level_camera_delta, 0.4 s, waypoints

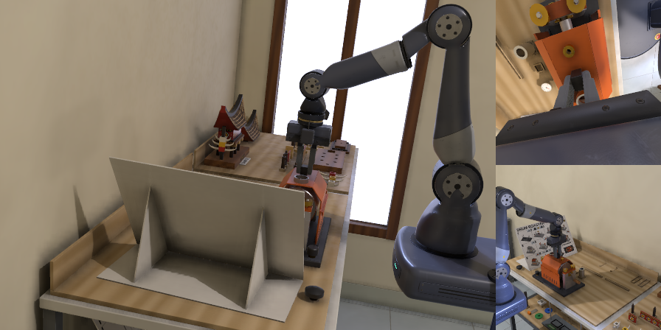R 189 427 1450, 0 100 0, 98 0 -22, 18. Base. Camera 634, 3 28 96, 100 -9 0

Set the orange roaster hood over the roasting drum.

R500501500500500500515 B500500500
